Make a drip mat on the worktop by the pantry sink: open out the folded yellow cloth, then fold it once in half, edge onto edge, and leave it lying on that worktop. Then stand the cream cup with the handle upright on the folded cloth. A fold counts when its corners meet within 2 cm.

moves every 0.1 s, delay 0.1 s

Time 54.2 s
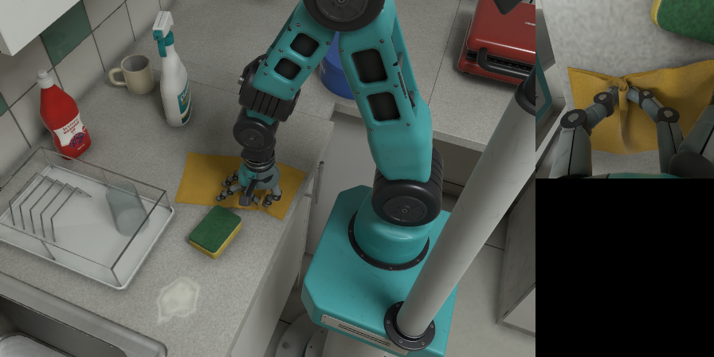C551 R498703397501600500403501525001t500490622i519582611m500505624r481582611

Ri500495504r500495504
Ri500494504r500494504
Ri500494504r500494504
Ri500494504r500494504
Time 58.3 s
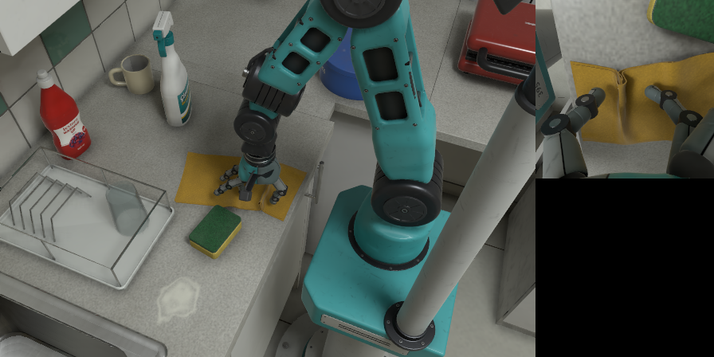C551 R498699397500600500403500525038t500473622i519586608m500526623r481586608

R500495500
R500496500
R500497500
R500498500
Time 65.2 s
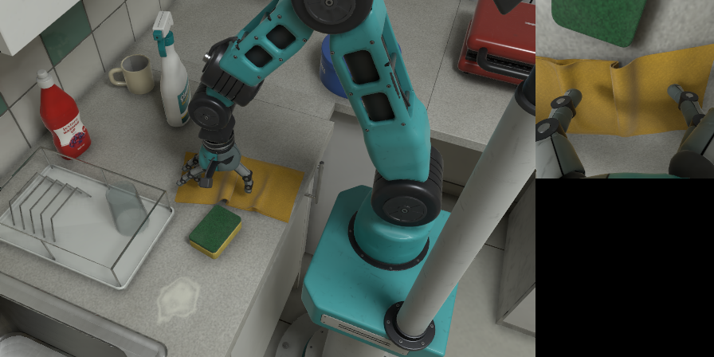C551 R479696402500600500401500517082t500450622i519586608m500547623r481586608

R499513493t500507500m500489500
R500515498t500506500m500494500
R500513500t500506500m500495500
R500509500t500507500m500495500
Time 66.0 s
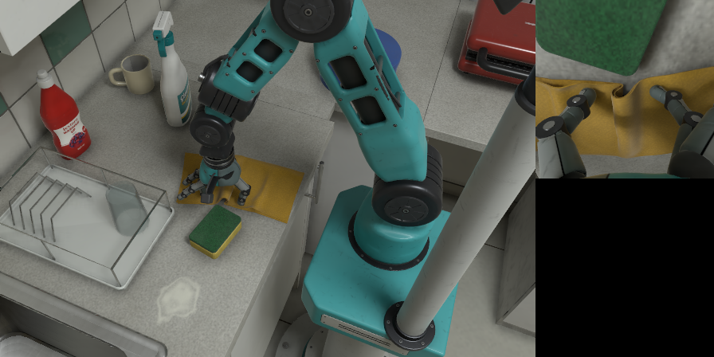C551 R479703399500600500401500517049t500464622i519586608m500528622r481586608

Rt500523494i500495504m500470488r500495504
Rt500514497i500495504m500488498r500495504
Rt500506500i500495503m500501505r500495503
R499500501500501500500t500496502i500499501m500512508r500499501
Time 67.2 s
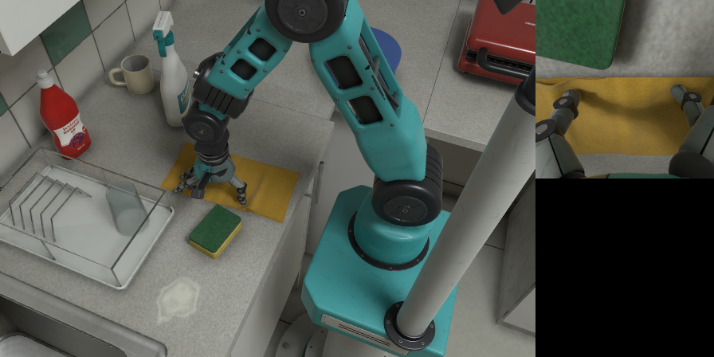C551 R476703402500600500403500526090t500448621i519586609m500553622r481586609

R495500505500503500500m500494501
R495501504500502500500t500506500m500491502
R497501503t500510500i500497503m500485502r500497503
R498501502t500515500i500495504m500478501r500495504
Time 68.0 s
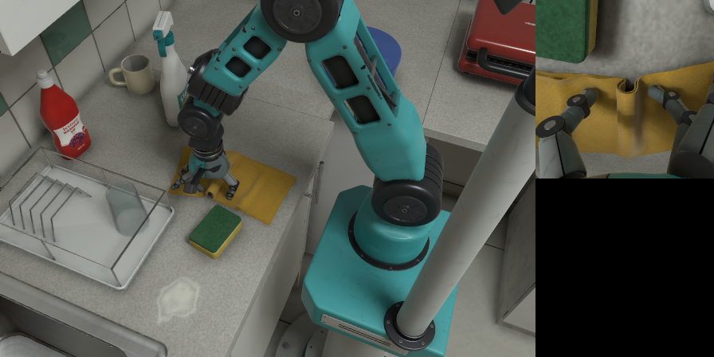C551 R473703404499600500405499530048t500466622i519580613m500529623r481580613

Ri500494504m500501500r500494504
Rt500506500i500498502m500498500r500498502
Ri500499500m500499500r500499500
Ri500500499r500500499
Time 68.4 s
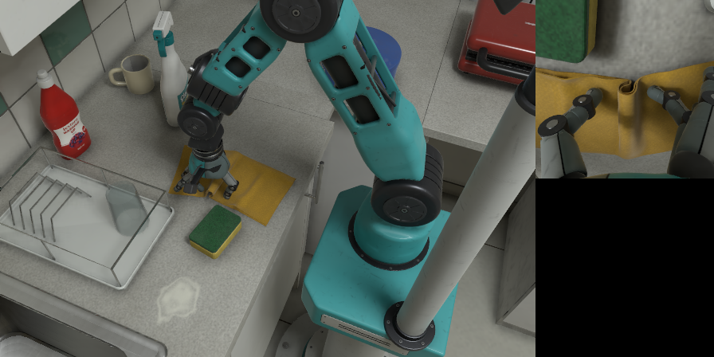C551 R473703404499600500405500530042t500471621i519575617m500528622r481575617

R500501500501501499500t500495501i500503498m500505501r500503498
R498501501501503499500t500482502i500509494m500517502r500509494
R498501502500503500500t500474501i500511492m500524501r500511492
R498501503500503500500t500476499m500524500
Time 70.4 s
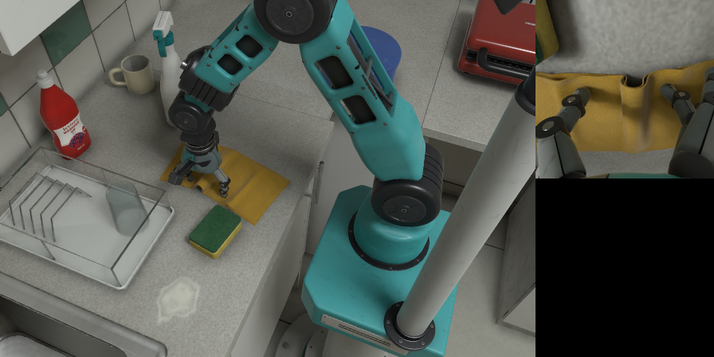C551 R469703408500600501412499548070t500457623i519575617m500542625r481575617

Ri500501499r500501499
Rt500499500i500503498m500502500r500503498
R500501500t500491502i500507496m500509501r500507496
R499501501t500483501i500509493m500516500r500509493
Rt500480499i500509493m500517499r500509493
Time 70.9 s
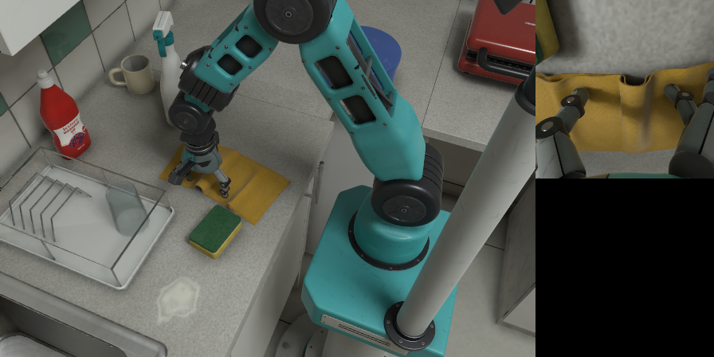C551 R469703408500600501412499548080t500453623i519579615m500548625r481579615

R499501500t500484497i500504496m500513498r500504496
R499501500t500488496m500509498
Rt500492496i500503497m500503499r500503497
R499500501t500497499i500506495m500499501r500506495
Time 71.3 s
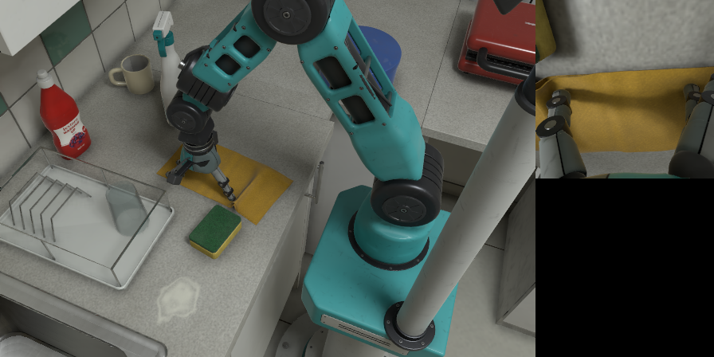C551 R469703408501600501412500548106t500436621i519582612m500565622r481582612

Rt500500501m500498501
Rt500502501i500503497r500503497
R499500500i500502498m500499500r500502498
Rm500498500
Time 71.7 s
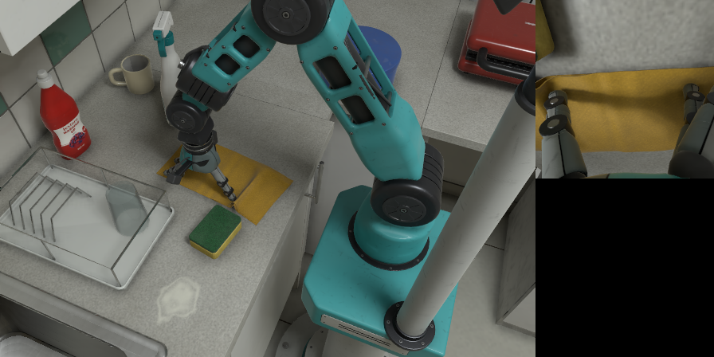C551 R469703409500600501412500548106t500435621i519585610m500564623r481585610

R499500501i500502498m500499500r500502498
Ri500503497r500503497
hold
hold
R500488500t500504500i500502498m500497500r500502498
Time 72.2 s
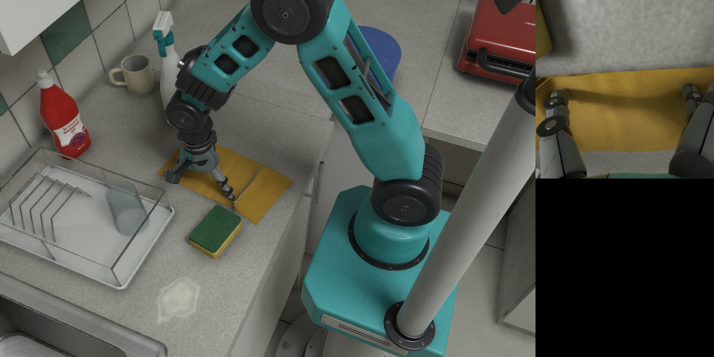C551 R468703409500600501412500548106t500436621i519584610m500563623r481584610

R502477499t500507500m500493500
R509478495t500510500m500491500
R518486491t500511500m500490500
R524493488499500500500t500510500m500490500
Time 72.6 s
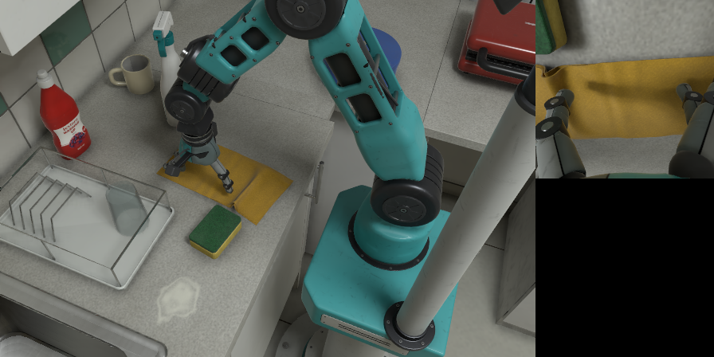C551 R470696408500600501412500548098t500442622i519584611m500556624r481584611

R526498487499501500500t500508500m500489500
R527501487t500507500m500496500
R527501487t500506500m500496500
R525500488t500502500m500497500
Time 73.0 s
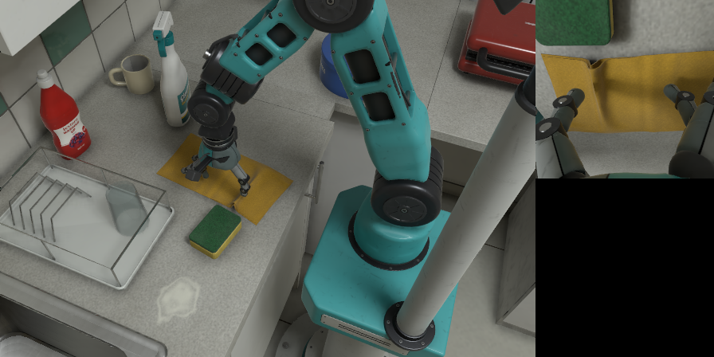C551 R481695403500600500413500549077t500453622i519584611m500544623r481584611

R521500490t500506501i500501499m500481499r500501499
R512500494t500498500i500503498m500499500r500503498
R504500498t500501499m500502499
R501500500500501500500t500502499m500506500
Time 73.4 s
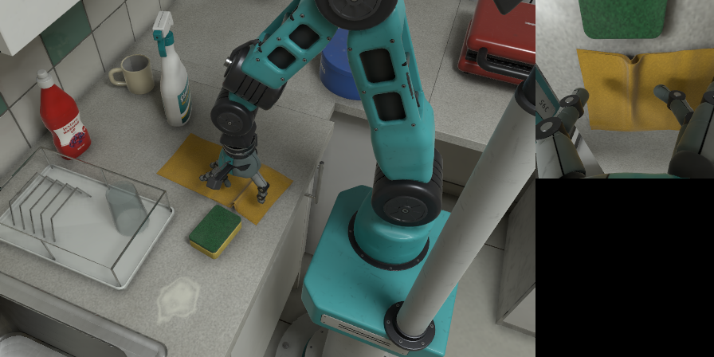C551 R489695399500600500413500549063t500456623i519583611m500534623r481583611

hold
Rm500501500
hold
R499502500
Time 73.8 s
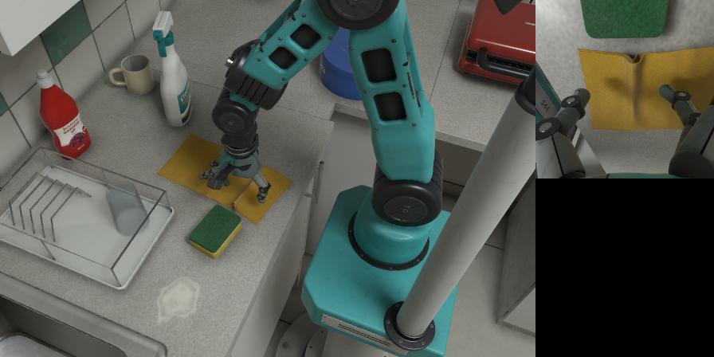C551 R490695399500600500413500549068t500458622i519586609m500540623r481586609

R499508500500501500500
R498515499500502500500
R498516499500502500500
R499514499500502500500
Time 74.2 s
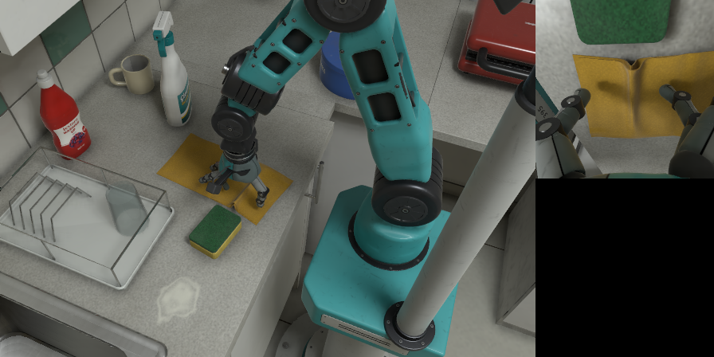C551 R489699398500600500414500551068t500458622i519586609m500541623r481586609

R500510500
R500507500
R500504500
hold
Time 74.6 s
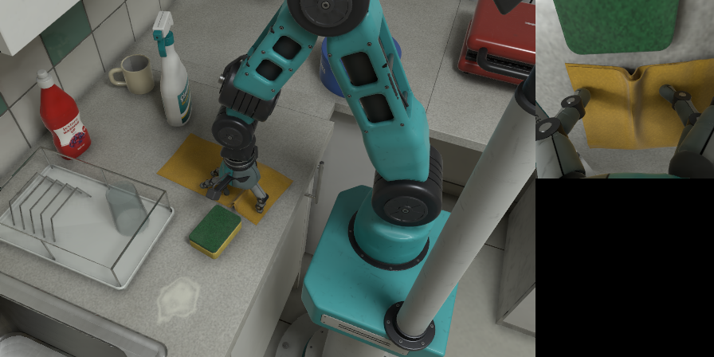C551 R489703398500600500415500552068t500458622i519586609m500541623r481586609

hold
R501500499t500498500m500503500
R503500498t500493500m500507500
R504500498t500492500m500508500
R503500499t500495500
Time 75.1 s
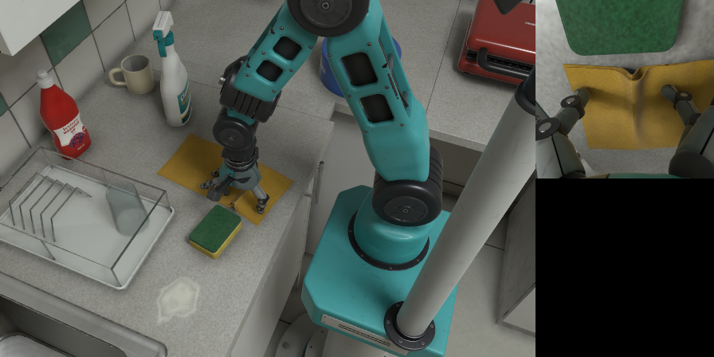C551 R489703398500600500415500552072t500456622i519586609m500543623r481586609

hold
Rm500499500
Rm500499500
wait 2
R500501499
hold
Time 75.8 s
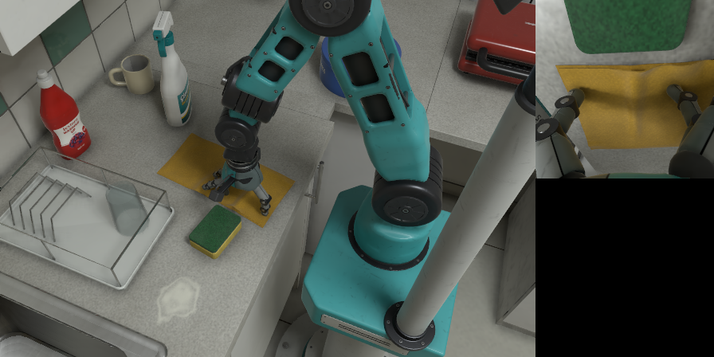C551 R490703398500600500415500552081t500452622i519586609m500548623r481586609

R503501501500499500500
R507501504500498500500m500499500
R510501506500497500500
R510501506500496500500
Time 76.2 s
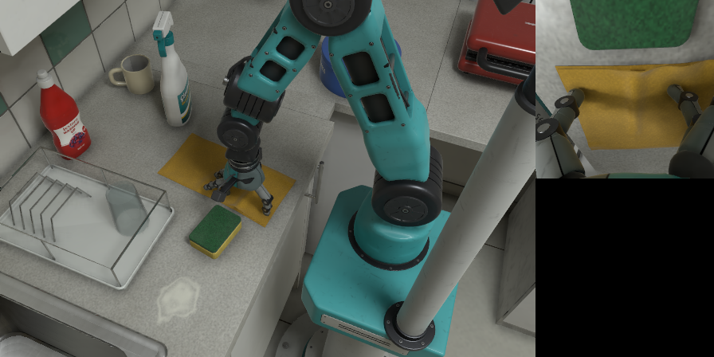C551 R491703398500600500414500551082t500452622i519586609m500548623r481586609

R511501506500496500500
R511501506500497500500
R508501504500498500500m500498501
R504501502
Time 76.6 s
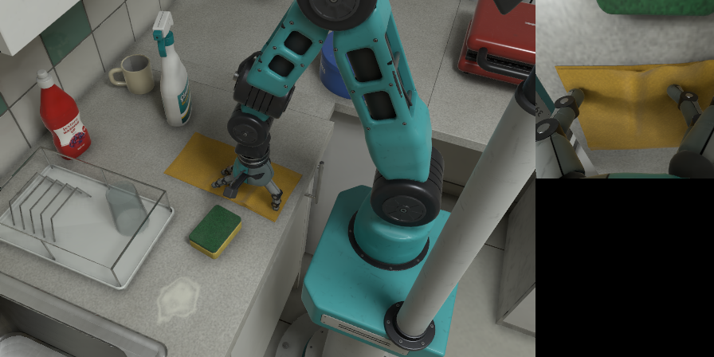C551 R496704401500600500411500546082t500451622i519586609m500548623r481586609

hold
hold
Rm500497500
R500499500
R500497500
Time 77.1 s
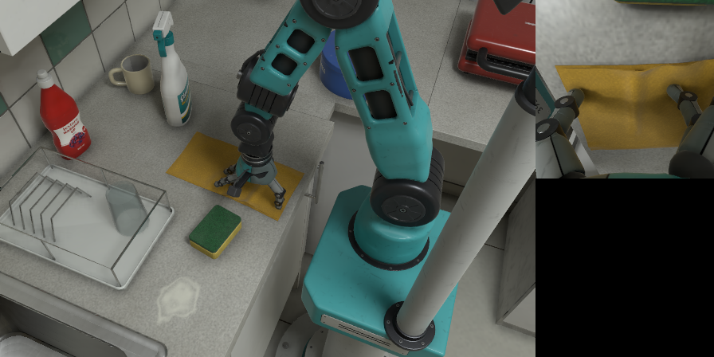C551 R497704401500600500411500546082t500451622i519586609m500548623r481586609

R500496500m500499500
Rm500501500
hold
hold
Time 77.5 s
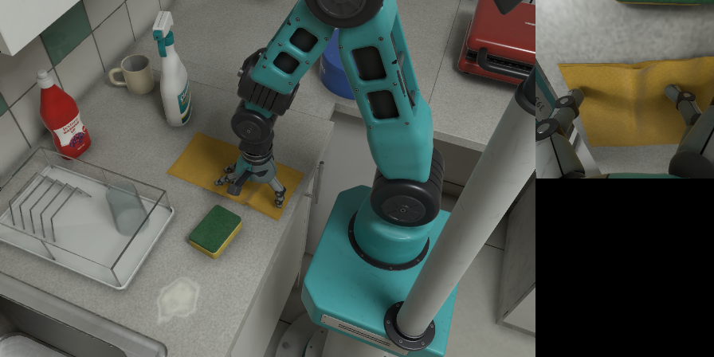C551 R497702401500600500411500546080t500451622i519586609m500546623r481586609

R497498499t500504500m500496500
R494496497500501500500t500507500m500493500
R493497496t500510500m500490500
R493498496t500510500m500489500
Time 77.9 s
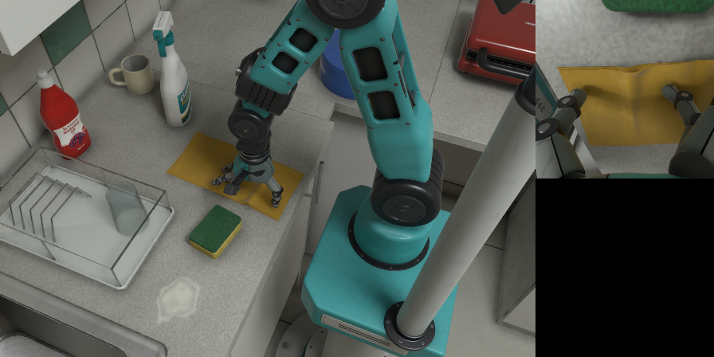C551 R495701400500600500411500546072t500455622i519586609m500542623r481586609

R493499497t500508500m500489500
R494500497t500506500m500495500
R496501497t500506500m500496500
R497501498t500506500
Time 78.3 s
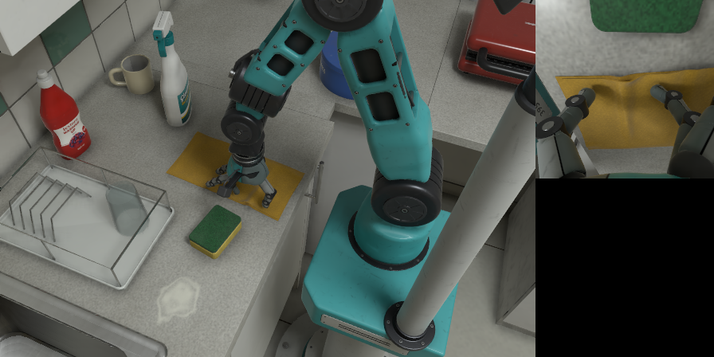C551 R493701399500600500411500546053t500463622i519586609m500532623r481586609

R498502500t500501500i500499501m500489498r500499501
R499502500t500500499i500501500m500499500r500501500
R500502500t500501500m500501500
R500502500t500503500
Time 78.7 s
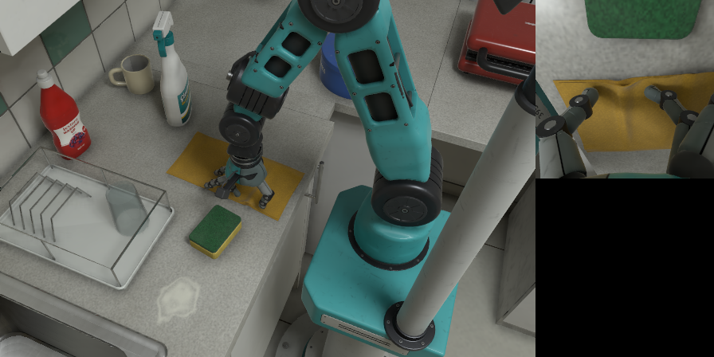C551 R492702399500600500411500546046t500466622i519587608m500527623r481587608

R500503500
Rt500502500
R501502500
R500502500
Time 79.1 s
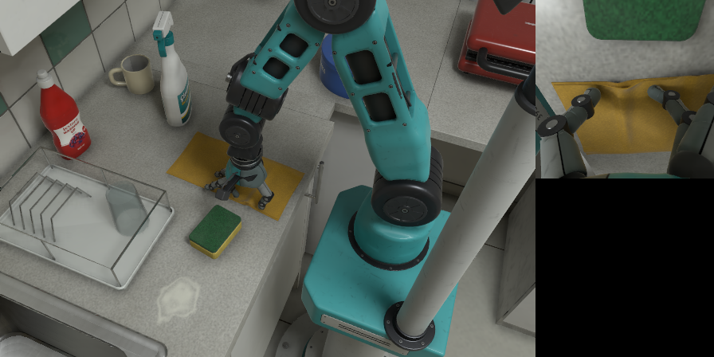C551 R492703399500600500411500546046t500468622i519585609m500529623r481585609

hold
R500501500
Rm500501500
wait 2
Rt500503500i500501499m500497500r500501499
Rt500507500m500493500
Rt500510500m500490500
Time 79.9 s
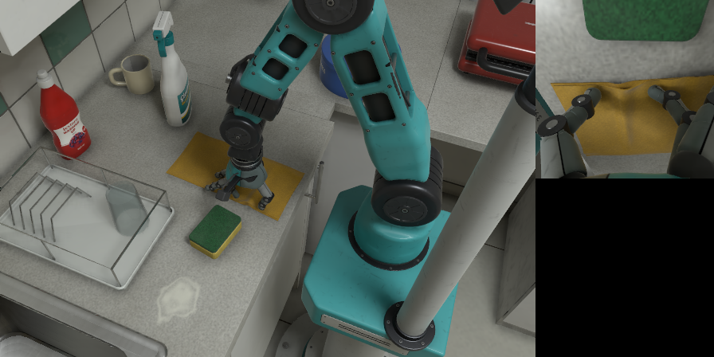C551 R492703399500600500411500546045t500469622i519585609m500529623r481585609

Rt500512500m500488500
Rt500505499m500494499
Rt500515495i500499501m500479492r500499501
Rt500524489i500496503m500467482r500496503
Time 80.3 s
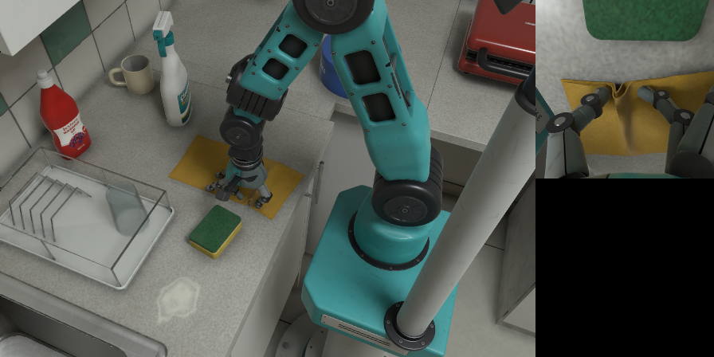C551 R492703399500600500411500546025t500479622i519585610m500518623r481585610

Rt500525488i500494505m500468481r500494505
Rt500518492i500494504m500481489r500494504
Rt500513495i500495504m500486494r500495504
Rt500510497i500494504m500489497r500494504
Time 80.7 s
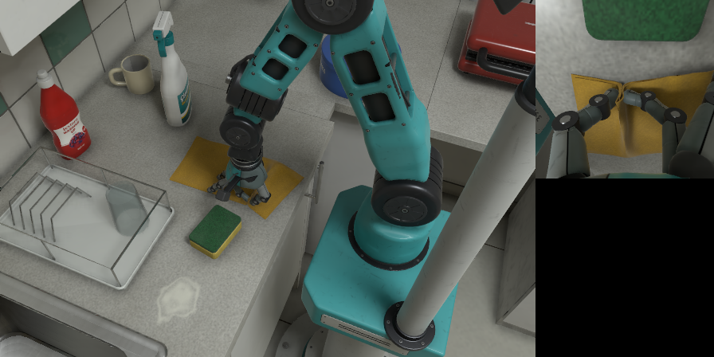C551 R492703399500600500411500546000t500489618i519580614m500504617r481580614

Rt500508498i500494504m500492498r500494504
Rt500506499i500496502m500496500r500496502
Rt500504499i500497502m500498500r500497502
Rt500503499i500497501m500500501r500497501
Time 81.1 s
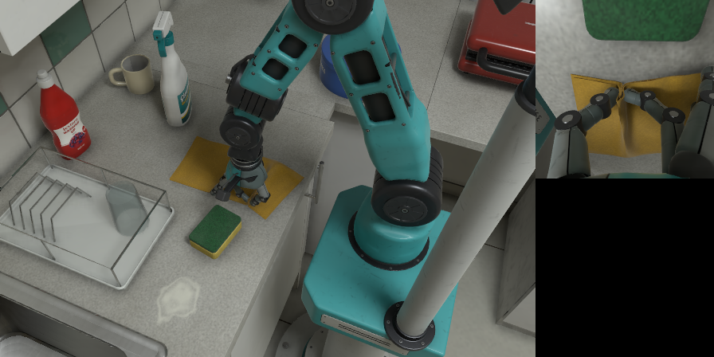C551 R492703399500600500411500546002t500488620i519572619m500505620r481572619

Rt500502500i500498501m500501502r500498501
Rt500501500i500501499m500502501r500501499
Ri500504497m500502501r500504497
Ri500506496r500506496
Rt500500501i500507496m500502501r500507496
Ri500507496r500507496
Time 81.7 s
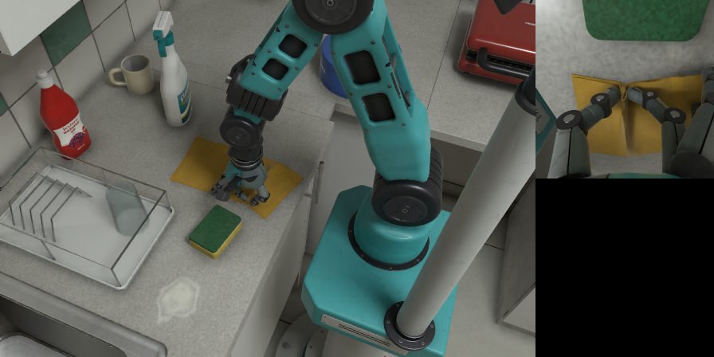C551 R492703399500600500411500546004t500489621i519575617m500508622r481575617

Rt500499501i500505496r500505496
Ri500503497r500503497
Ri500503497r500503497
Rt500497500i500504497m500503501r500504497
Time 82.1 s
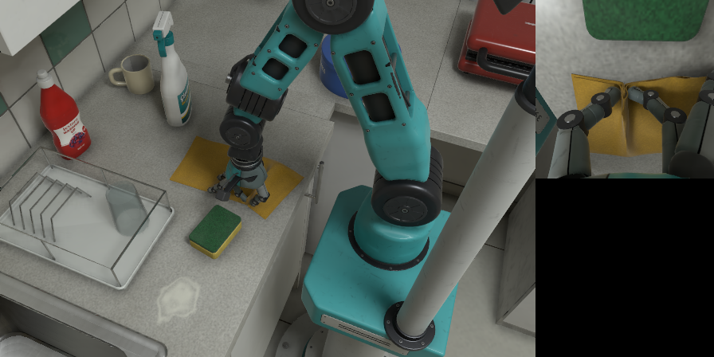C551 R492703399500600500411500546005t500489621i519579614m500509622r481579614

Rt500489501i500504497m500512502r500504497
Rt500482501m500519501
Rt500481500i500503497m500519500r500503497
Rt500483499i500503497m500518499r500503497
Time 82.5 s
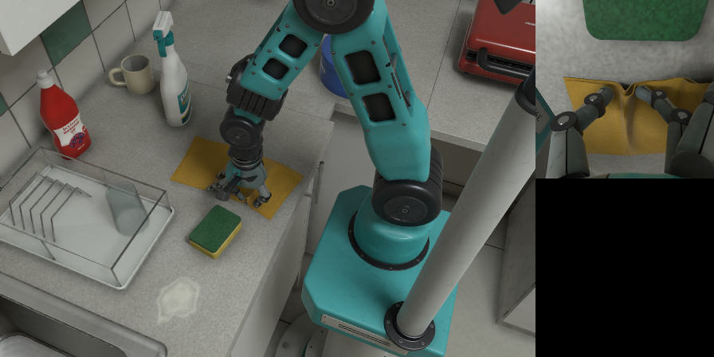C551 R492703399500600500411500546027t500479622i519583612m500520623r481583612

Rt500486499i500503497m500514499r500503497
Rt500490499i500502498m500510500r500502498
Rt500493499
Rt500501500i500504496m500500501r500504496
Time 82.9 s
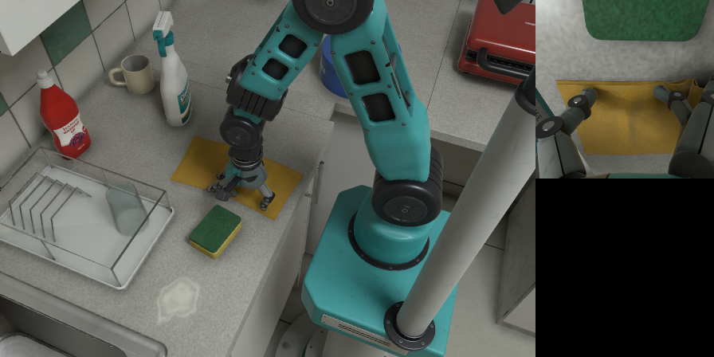C551 R492703399500600500411500546057t500464621i519582612m500535623r481582612

Rt500510500i500503497m500487499r500503497
Rt500519498i500501499m500474495r500501499
Rt500525494i500498501m500464488r500498501
Rt500520495i500497502m500476492r500497502
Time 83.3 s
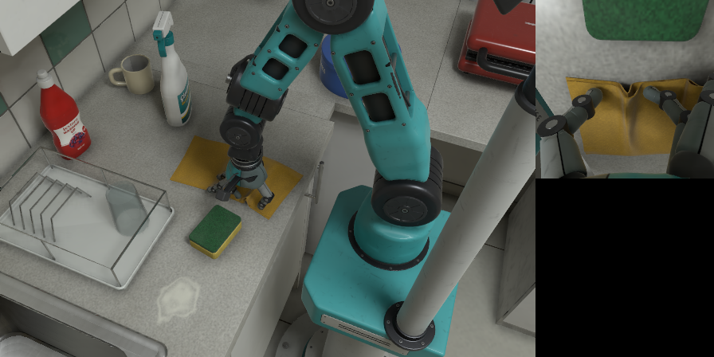C551 R492703399500600500411500546030t500474621i519580614m500519620r481580613

Rt500512498i500497502m500491499r500497502
Rt500488504i500506495m500522508r500506496
Rt500480504i500508494m500531508
Rt500480503m500527505
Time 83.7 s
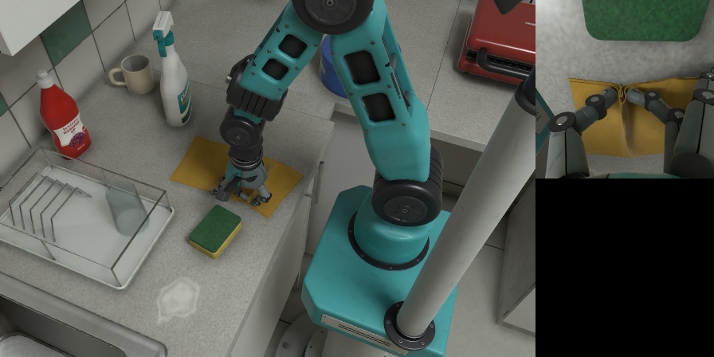C551 R492703399500600500411500546017t500482620i519576617m500514621r481577616

Rt500488501m500513501
Rt500493500m500507500
Rt500498500i500503497r500503497
Ri500503497r500503497
Rt500501500i500503497r500504497
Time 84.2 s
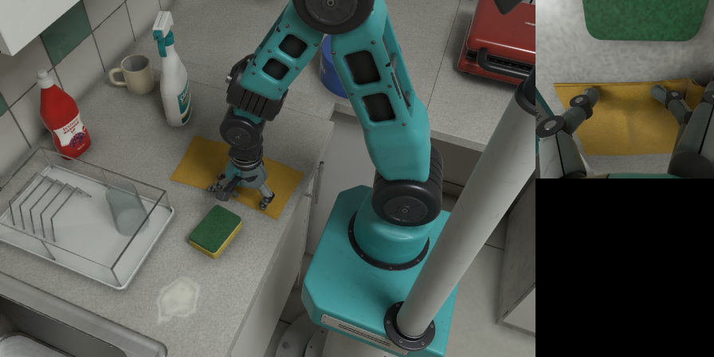C551 R492703399500600500411500546051t500467622i519582612m500532623r481581613

Rr500503497
R498492501
R495479503r500503497
R485476509m500499500
R471483518m500498500
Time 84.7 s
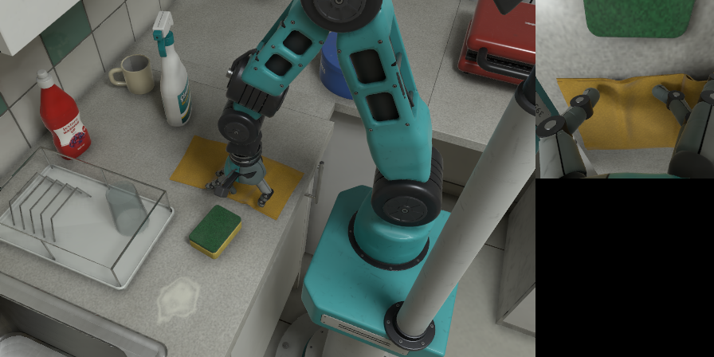C551 R491699399500600500411500546052t500467622i519581613m500534623r481580613

R463490523
R465494522
R470496519m500499500
R475496515500500500500
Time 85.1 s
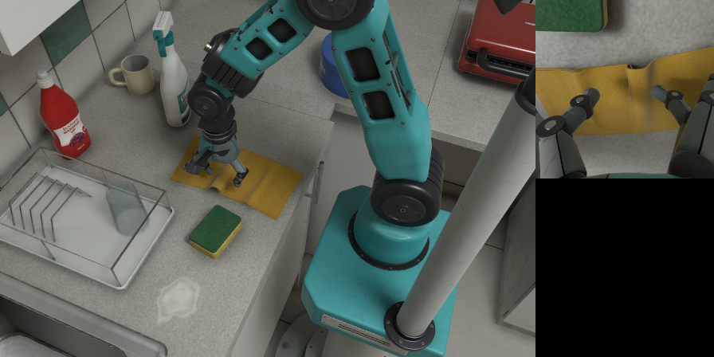C551 R477693408500600500411500546050t500467622i519581613m500532623r481580613

R483497510
R492499505
hold
hold
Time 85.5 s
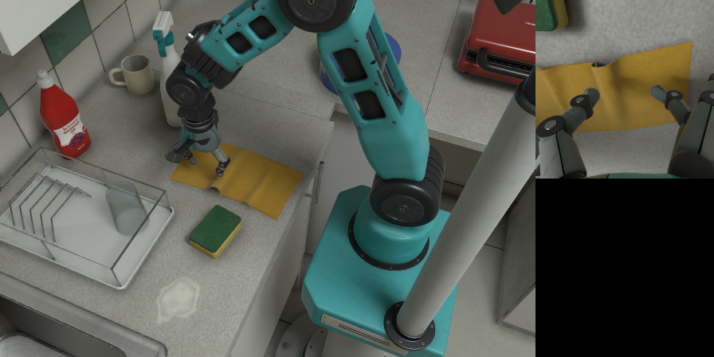C551 R470692412500600500411500546050t500467622i519581613m500532623r481580613

R499501500500498500500
R493509500500485500500
R488518501500472500500
R487521502500471500500
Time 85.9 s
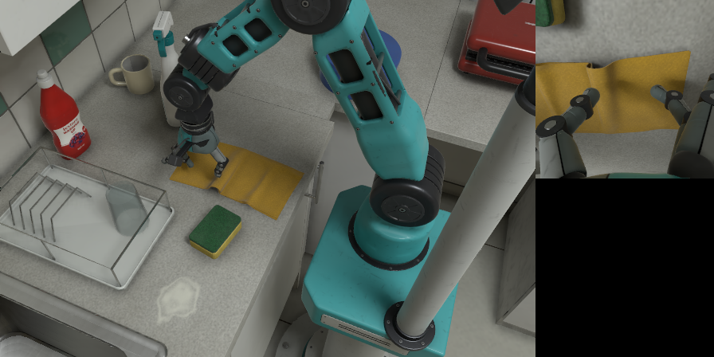C551 R468695412500600500406500533050t500467622i519581613m500532623r481580613

R490519501500478500500
R494515500500488500500
R498511500
R500507500
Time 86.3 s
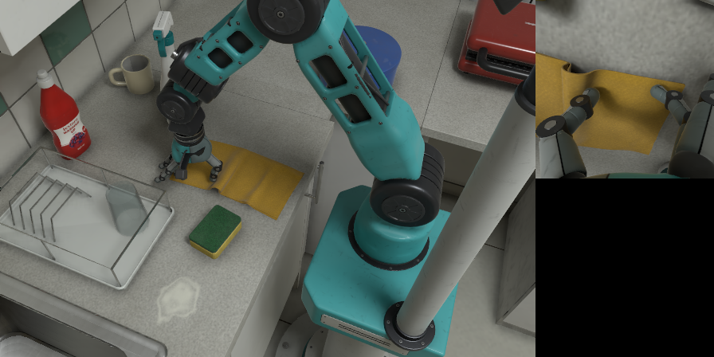C551 R464702413500600500400500506050t500467622i519581613m500532623r481580613

R501502500
R501501500500500500500
hold
Rm500499501
hold
